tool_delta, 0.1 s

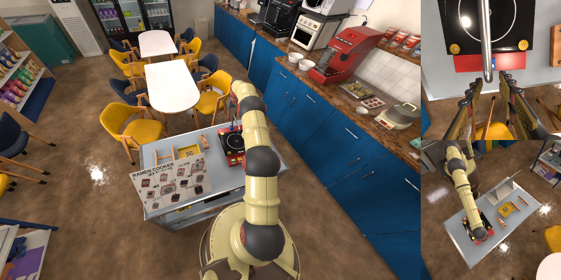R 168 830 842, 0 100 0, -98 0 -22, 34. Base. Head -19 53. Camera 1015, 0 80 60, 100 0 0

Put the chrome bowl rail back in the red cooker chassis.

R480513503500500499503 B500500500
